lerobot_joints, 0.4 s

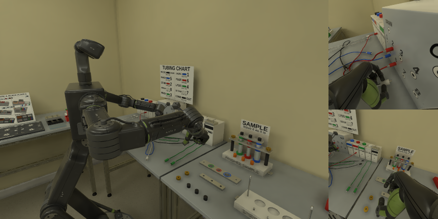R joints 88 91 -86 102 119 -56 -4, 424 -380 1070, -11 43 -90, 97 26 0, 17, tips 17 25 106, 17 69 108, 7 44 74, -10 41 66, -21 39 60. L joints 62 34 -76 80 32 -102 158, 577 301 890, 44 4 -89, 26 -96 8, 2, tips 18 -34 107, 20 -57 109, 7 -45 63, -10 -43 56, -22 -42 51. Torso joints 474. Base. Camera 26 -1007 1445, 38 88 -28, 92 -40 -1
{"right_j1.pos": 87.5, "right_j2.pos": 91.1, "right_j3.pos": -86.2, "right_j4.pos": 101.8, "right_j5.pos": 118.8, "right_j6.pos": -55.9, "right_j7.pos": -3.8, "right_grip.pos": 17, "right_thumb_x.pos": 17.2, "right_thumb_y.pos": 24.8, "right_thumb_z.pos": 106.3, "right_index_x.pos": 16.9, "right_index_y.pos": 69.5, "right_index_z.pos": 107.8, "right_middle_x.pos": 6.6, "right_middle_y.pos": 43.6, "right_middle_z.pos": 74.2, "right_ring_x.pos": -10.0, "right_ring_y.pos": 40.5, "right_ring_z.pos": 65.7, "right_little_x.pos": -21.1, "right_little_y.pos": 38.8, "right_little_z.pos": 59.8, "left_j1.pos": 61.7, "left_j2.pos": 34.0, "left_j3.pos": -75.9, "left_j4.pos": 80.4, "left_j5.pos": 31.7, "left_j6.pos": -102.0, "left_j7.pos": 158.1, "left_grip.pos": 2, "left_thumb_x.pos": 17.8, "left_thumb_y.pos": -33.9, "left_thumb_z.pos": 106.6, "left_index_x.pos": 20.1, "left_index_y.pos": -56.9, "left_index_z.pos": 108.6, "left_middle_x.pos": 6.7, "left_middle_y.pos": -45.1, "left_middle_z.pos": 62.8, "left_ring_x.pos": -9.8, "left_ring_y.pos": -43.3, "left_ring_z.pos": 55.6, "left_little_x.pos": -21.9, "left_little_y.pos": -41.7, "left_little_z.pos": 50.6, "t1.pos": 473.9, "forward.pos": 0.0, "left.pos": 0.0, "turn_left.pos": 0.0}

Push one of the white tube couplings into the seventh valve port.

{"right_j1.pos": 87.5, "right_j2.pos": 91.0, "right_j3.pos": -86.2, "right_j4.pos": 101.7, "right_j5.pos": 118.8, "right_j6.pos": -55.9, "right_j7.pos": -3.8, "right_grip.pos": 18, "right_thumb_x.pos": 16.9, "right_thumb_y.pos": 24.4, "right_thumb_z.pos": 106.8, "right_index_x.pos": 17.1, "right_index_y.pos": 70.2, "right_index_z.pos": 107.3, "right_middle_x.pos": 6.6, "right_middle_y.pos": 43.6, "right_middle_z.pos": 74.3, "right_ring_x.pos": -10.0, "right_ring_y.pos": 40.5, "right_ring_z.pos": 64.8, "right_little_x.pos": -20.8, "right_little_y.pos": 38.7, "right_little_z.pos": 59.9, "left_j1.pos": 62.3, "left_j2.pos": 32.6, "left_j3.pos": -75.7, "left_j4.pos": 76.2, "left_j5.pos": 31.4, "left_j6.pos": -100.2, "left_j7.pos": 156.5, "left_grip.pos": 0, "left_thumb_x.pos": 18.7, "left_thumb_y.pos": -44.0, "left_thumb_z.pos": 101.5, "left_index_x.pos": 20.7, "left_index_y.pos": -47.1, "left_index_z.pos": 103.2, "left_middle_x.pos": 6.8, "left_middle_y.pos": -45.1, "left_middle_z.pos": 62.8, "left_ring_x.pos": -9.9, "left_ring_y.pos": -43.5, "left_ring_z.pos": 55.5, "left_little_x.pos": -21.4, "left_little_y.pos": -41.2, "left_little_z.pos": 50.9, "t1.pos": 473.9, "forward.pos": 0.0, "left.pos": 0.0, "turn_left.pos": 0.0}
